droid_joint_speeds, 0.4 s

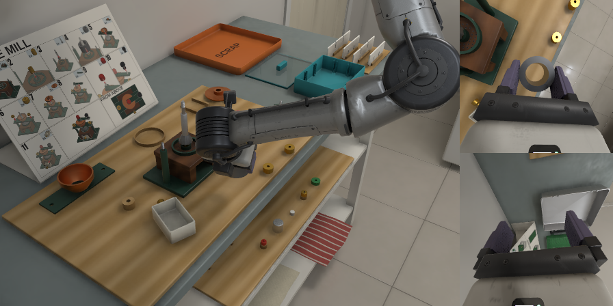R joints 49 24 -36 87 46 -115 35, 583 -213 1226, 0 0 -100, 0 100 0, 94. L joints 29 40 -84 104 74 -78 74, 205 148 956, -60 -14 -79, -24 97 0, 55. Torso joints 632. Base. Camera 829 525 1526, -68 -42 -60, -53 85 0

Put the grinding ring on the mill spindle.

[0.00, 0.00, 0.00, 0.00, 0.00, 0.00, 0.00, 0.00, 0.08, -0.01, 0.17, 0.55, 0.09, -0.15, 0.70, 0.52, 0.000, 0.000, 0.000, 0.000]
